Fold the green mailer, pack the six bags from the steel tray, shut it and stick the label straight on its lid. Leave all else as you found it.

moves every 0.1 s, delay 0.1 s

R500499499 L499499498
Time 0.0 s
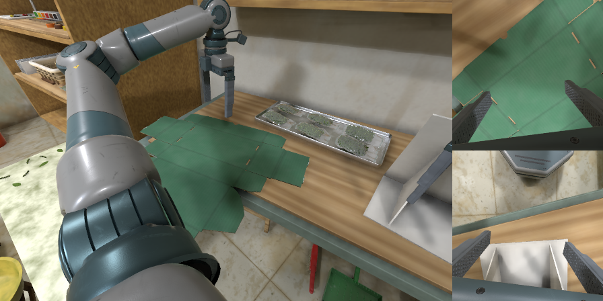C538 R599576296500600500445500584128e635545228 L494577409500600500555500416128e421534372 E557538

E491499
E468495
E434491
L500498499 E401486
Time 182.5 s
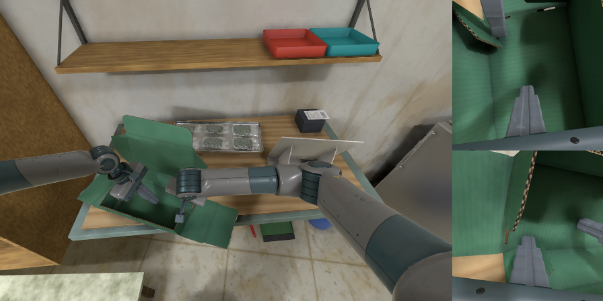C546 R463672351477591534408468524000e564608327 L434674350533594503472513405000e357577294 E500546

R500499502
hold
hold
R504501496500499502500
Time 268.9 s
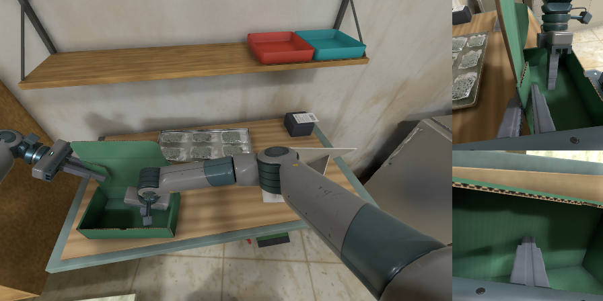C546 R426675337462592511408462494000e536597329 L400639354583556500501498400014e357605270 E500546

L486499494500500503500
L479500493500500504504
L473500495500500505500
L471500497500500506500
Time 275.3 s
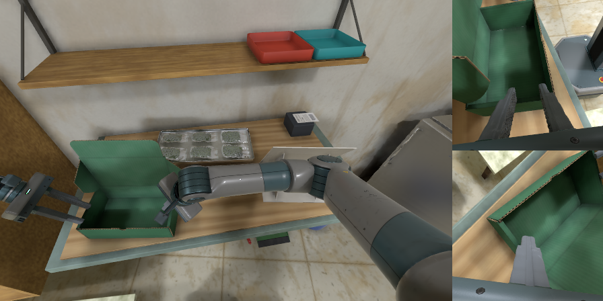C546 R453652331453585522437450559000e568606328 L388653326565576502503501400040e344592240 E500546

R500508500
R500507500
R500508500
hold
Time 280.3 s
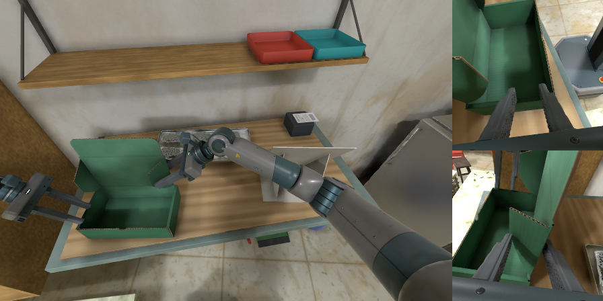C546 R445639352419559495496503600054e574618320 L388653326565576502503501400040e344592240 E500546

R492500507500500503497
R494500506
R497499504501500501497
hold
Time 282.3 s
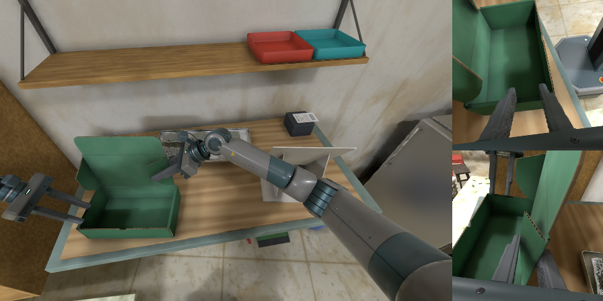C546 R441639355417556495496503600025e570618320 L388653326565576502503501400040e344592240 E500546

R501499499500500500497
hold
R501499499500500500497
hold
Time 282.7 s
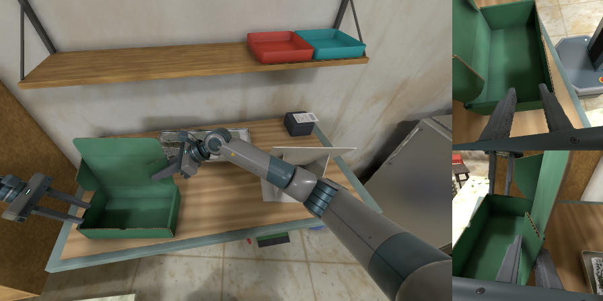C546 R441639355417556495496503600020e570618320 L388653326565576502503501400040e344592240 E500546

R500499499500500500497
hold
R500499499500500500497
hold
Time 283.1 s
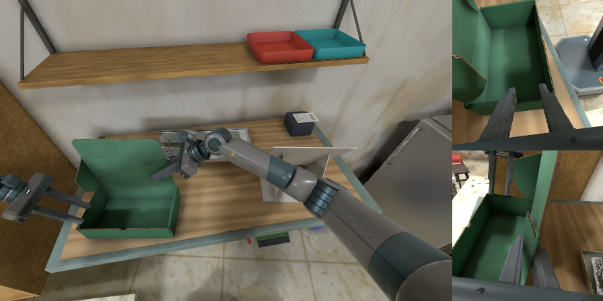C546 R441639355417556495496503600012e570618320 L388653326565576502503501400040e344592240 E500546

hold
hold
hold
R504500498500500500508
R508500497500500499522
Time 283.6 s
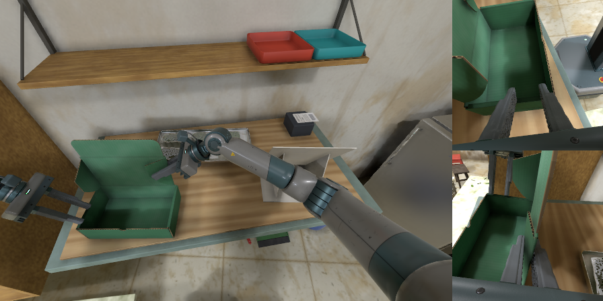C546 R441639355417556495497503600013e570618320 L388653326565576502503501400040e344592240 E500546

R515500496500500497500
R520499496500500496505
R524499497501500494500
R527499498501500493505
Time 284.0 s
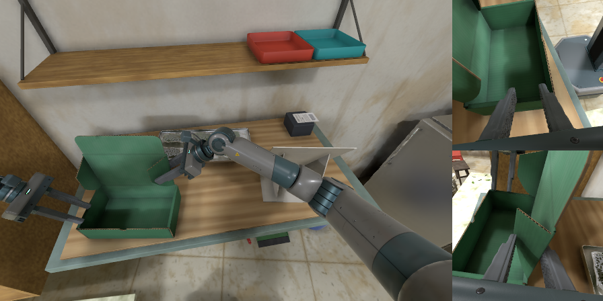C546 R447639354420559496497503600039e575617320 L388653326565576502503501400040e344592240 E500546

R529500499501500492500
R531500499501500491506
R534501499502500489500 L501505498
R537503499502500486511 L500504498
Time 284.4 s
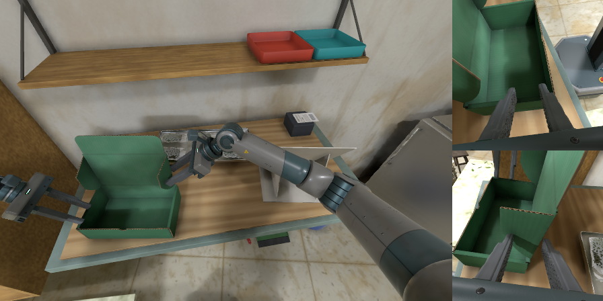C546 R457639354426567497497502600050e582613322 L388653326565576502503501400040e344592240 E500546

R539506501503499484500 L500503498
R541508504503499483512 L500502498
R542510508503498483500
R541510511502497483507
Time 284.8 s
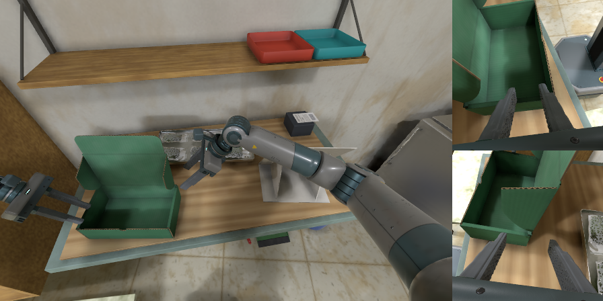C546 R470641355440580499497499600073e588606325 L388653326565576502503501400040e344591240 E500546

R535509510502497485500
R527507508501498488500
R517504504501499492500
hold
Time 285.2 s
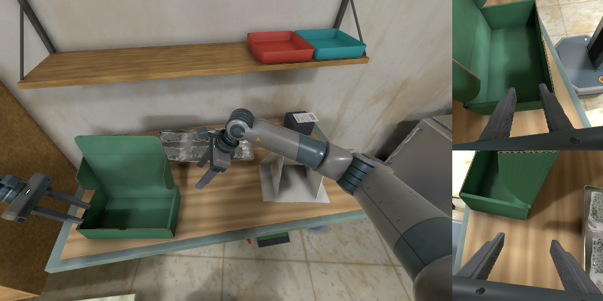C546 R479644358451587499494498600080e589601327 L388653326565576502503501400040e344591240 E500546

hold
hold
hold
Re500496502
Re504484506
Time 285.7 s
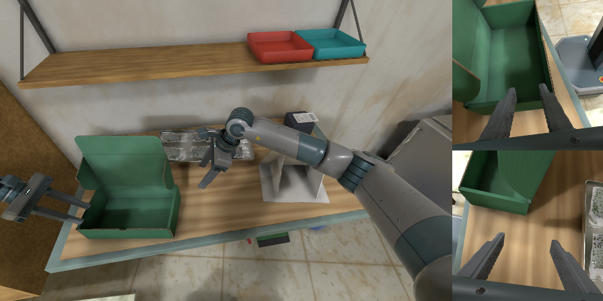C546 R481644358453588499493497600080e590600328 L388653326565576502503501400040e344591240 E500546

Re507473510
Re508465513
Re507462513
Re505461513
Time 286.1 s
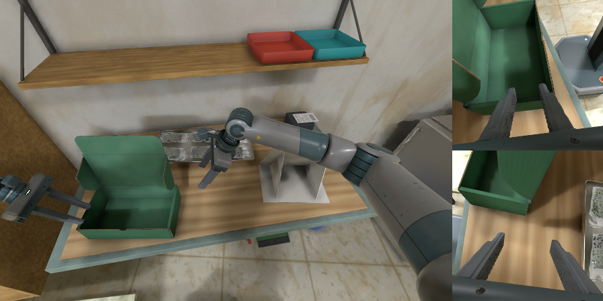C546 R480645358453588500494497600080e592590331 L388653326565576502503501400040e344591240 E500546

Re503462512
hold
hold
hold
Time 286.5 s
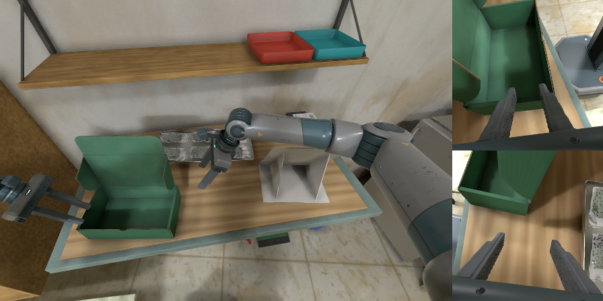C546 R480645358453588500494497600080e593581334 L388654326565576502503501400040e344591240 E500546

hold
hold
R502500499
R504500498 L502502499500501501500 B501500502
R506500498500501500500 L504502500 B502500504
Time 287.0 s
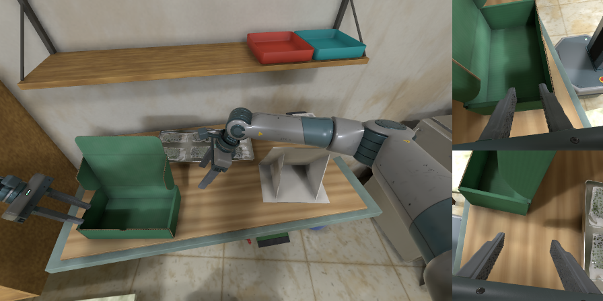C546 R481645358453588499494497600080e594581334 L388654326565576502503501400040e344591240 E500546

R508499498e507497499 L506502502500502501500 B503500507
R511499498500502500500 L508502503500502501500 B503500509
R513499497500503500500 L510502504500503501500 B503500511
R516499495500503500500 L512502504500503500500 B504501512
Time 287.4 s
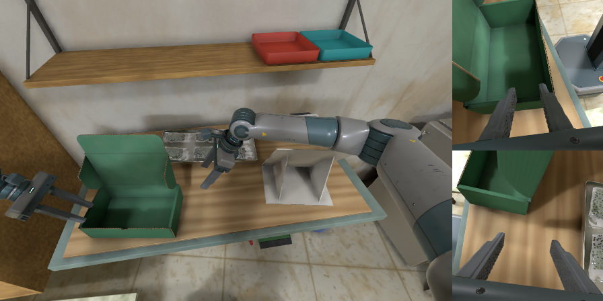C546 R484644358453588500496497600080e597579333 L390653327565576501501501400040e344593242 E500546

R518499495500503500500 L515502505500504500500 B505501514
R520499495500504500500 L516502507500504501500 B505500516
R522500494500504500500 L518502508500504501500 B506500518
R524500493500505500500 L520502507500505501500 B506501519
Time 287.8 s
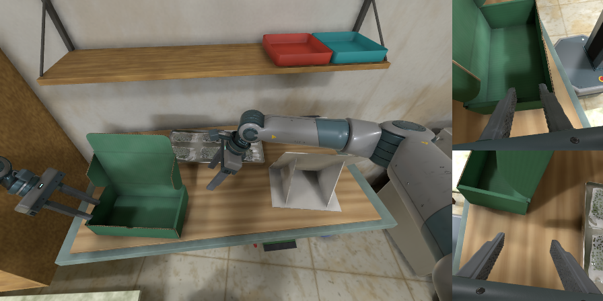C546 R490644356453588502500497600080e603579331 L395653330565576498496501400040e346597246 E500546

R525500492500505500500 L521502508500505501500 B507501520
R525499491500505500500 L522502508500505500500 B507500521
R527499491500505500500 L523502508500506501500 B507500522
R529499491500506500500 L525502509500506501500 B507501523
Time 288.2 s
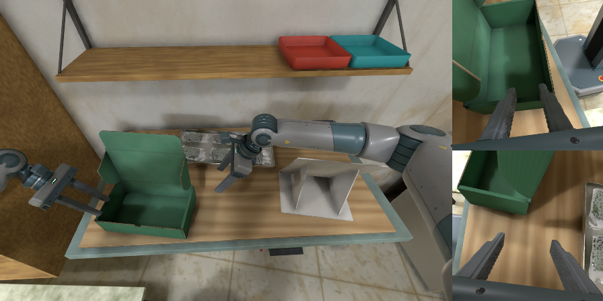C546 R497644354453588505505497600080e610580327 L401653333565576495491501400040e349600252 E500546

R530499489499506500500 L526502508500506501500 B508501524
R529499488500506500500 L526502508500506500500 B509501524
R530500488500506500500e527496483 L527502508500506500500 B508501524
R530500487500506500500 L528502508500506501500 B508501525
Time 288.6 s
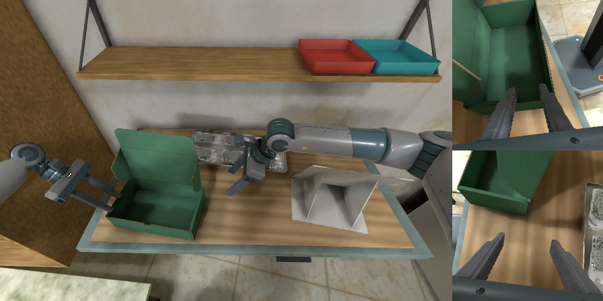C546 R508644350454588509513497599080e621579321 L411653337564576489483500401040e354606260 E500546

R530499486500506500500 L528502507501506501500 B508500525
R529499486499506500500 L527502506501507501500 B508500524
R529500486499506500500 L527502506500507500500 B508501524
R528499486500506500500 L527502506500506500500 B508501524
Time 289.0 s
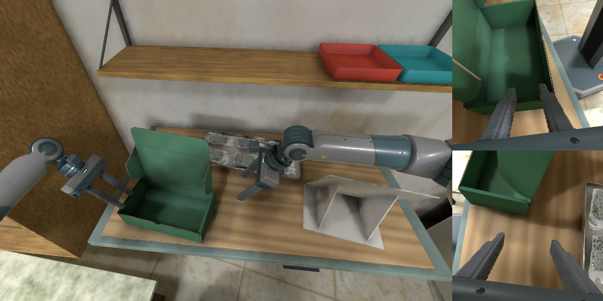C546 R517645347454588511519497598080e628579315 L418654339563576486477501403040e358609266 E500546

R527499486500506500500 L526502505500506500500 B508501523
R525499486500505500500 L525502504500506501500 B507500522
R524500485500505500500 L525502504500506501500 B507500521
R522500486500505500500 L523502503500505501500 B507501519
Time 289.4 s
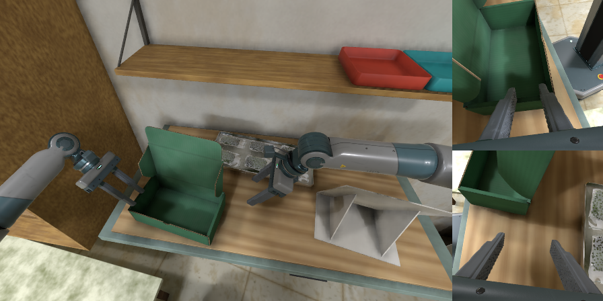C546 R526645342455588515526497596080e638579307 L428654342562576481469500405040e363612273 E500546

R521500487500505500500 L522502502500505500500 B506501518
R519499488500504500500 L520502502501504500500 B505500517
R517499489500504500500 L519502502501504500500 B505500515
R516499489500503500500e512495488 L517502501501503501500 B505501513
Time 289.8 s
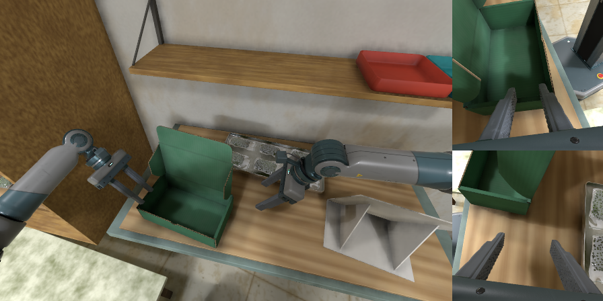C546 R533645338456588517532497595080e643578301 L435654343561576478465501406040e367614278 E500546

R514500491500503500500e510495489 L516502501500503500500 B504500512
R511499492500503500500 L513502501500503500500 B503500510
R509499493 L511502500 B503500508
R507500494 L509502500 B502500506
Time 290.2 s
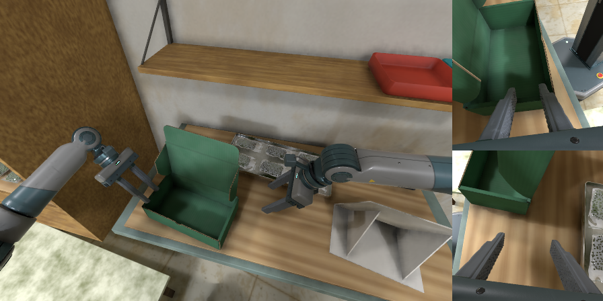C546 R537644336457588519535497594080e647576297 L439653344560576475461500408040e370615281 E500546

R504500496499501500500 L507502500501501500500
R503500497 B501500501
hold
hold
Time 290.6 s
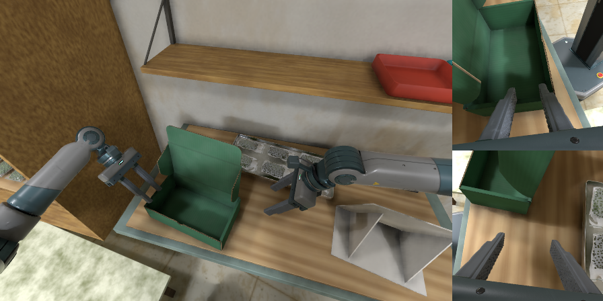C546 R538644335457588519536498593080e648576296 L440653344559576475461501408040e371616282 E500546

hold
hold
hold
R503501507 L499496499
R507504517500500500503 L497492500
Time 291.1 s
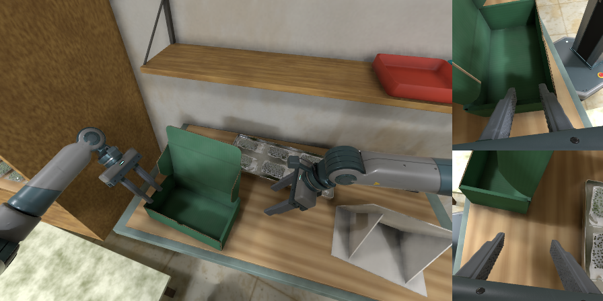C546 R538644334457588518536498593080e648576296 L441654344560576475461501408040e371616281 E500546

R512509530500501499500 L490489503
R515512539500501499503 L485488506
R517514546500501498500 L483488508
R518514548 L485489507
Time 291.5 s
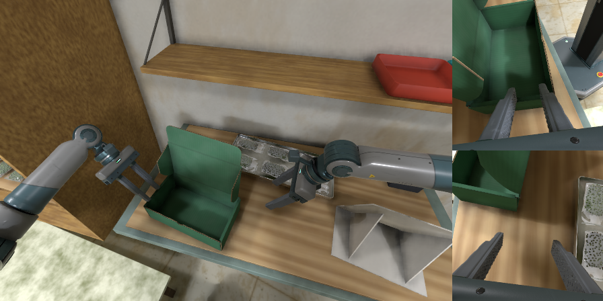C546 R541647343457589518536498593085e647576297 L438651345559577475461501408040e370614282 E500546

R518515549499501499500e490499514 L490492504
R519515549499501499503
R519516548500501498500
R517516548500501498500
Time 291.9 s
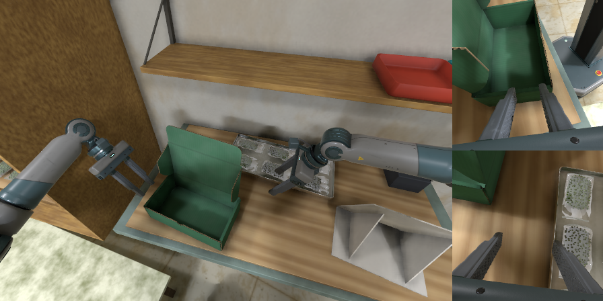C546 R547652359459589517537499593088e644576300 L434648346560576475461501408040e369612283 E500546

R515518546 L500499499
R513519545
R513519543500500499500
R512518540499500499500
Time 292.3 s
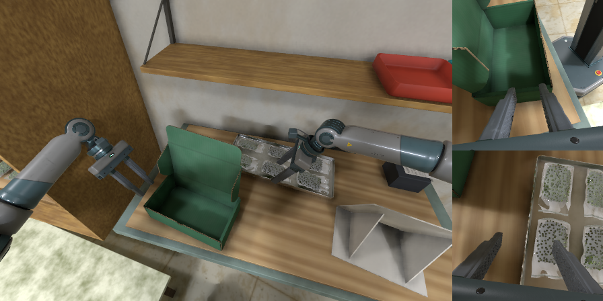C546 R553659377460590517537499593088e637579307 L434648346559577475461501408040e369612283 E500546

R510515533
R507511524
R504506513
R502502505
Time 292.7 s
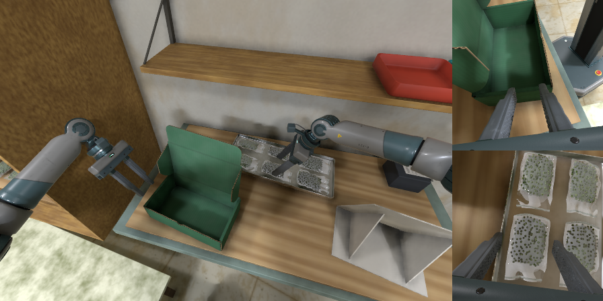C546 R556664388461591515537500593088e632581311 L434648346559576475461501408040e369612283 E500546

hold
hold
hold
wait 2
R500499498 L500499498
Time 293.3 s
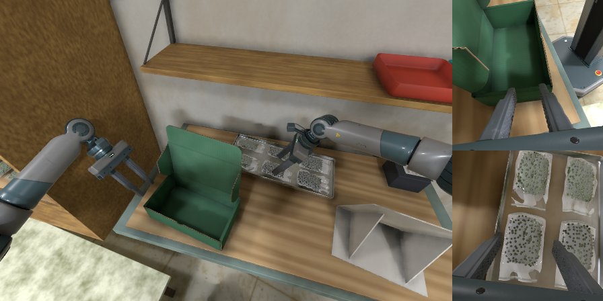C546 R556665389461591516537500593088e632582311 L434648346560576475461501408040e369612283 E500546

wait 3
R500499499
hold
hold
R498506499
R496513500
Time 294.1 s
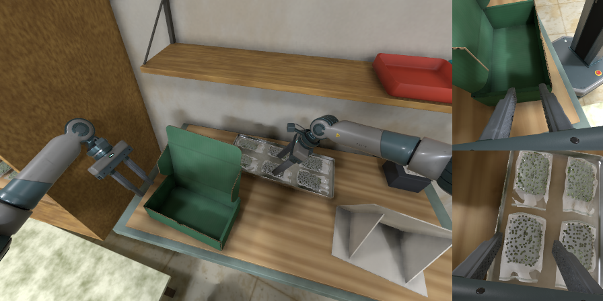C546 R556665389461591516537500593088e632582311 L434648346560576475461501408040e368612283 E500546

R495519500
R496519501
R497515501
R498512500
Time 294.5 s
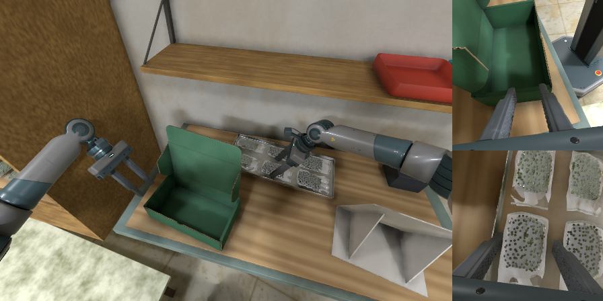C546 R555671389461591516537500593088e630584312 L434648346560576475461501408040e368612283 E500546

hold
R500503499
hold
R500499499500500500497
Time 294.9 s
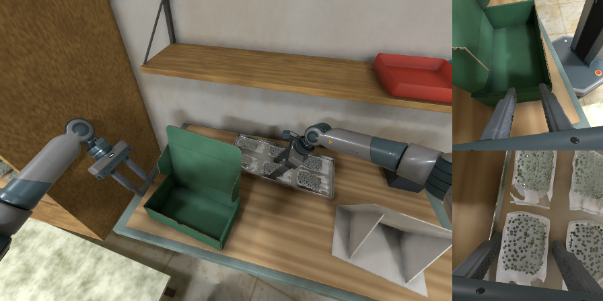C546 R554673389461591516537500593088e628586312 L434648346560576475461501408040e368612283 E500546

R500499499500500500496
R500499499500500500497
hold
R500499499500500500497
